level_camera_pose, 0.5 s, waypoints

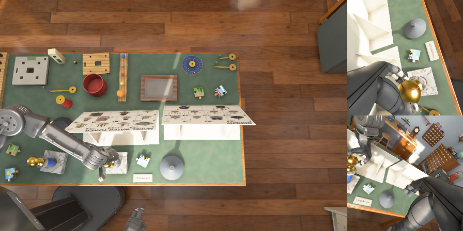R -145 918 -210, 0 100 0, 40 0 92, 72, tips 13 -4 105, 20 81 106, 6 82 105, -8 34 55, -18 33 50. L -301 1090 3, -47 85 -26, -74 -53 -41, 42, tips 12 -11 104, 20 -66 105, 5 -66 105, -8 -34 48, -18 -34 43. Base. Camera 2115, 0 98 20, 100 0 0
R464730197500600500540500592072t500500500i500500500m500500500r500500500l500500500 L425773251453585474426447459042t500500500i500500500m500500500r500500500l500500500 B500500500

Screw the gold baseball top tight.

Rm500499500 L424773250463585538441447561027t502484498i499508499m500508498
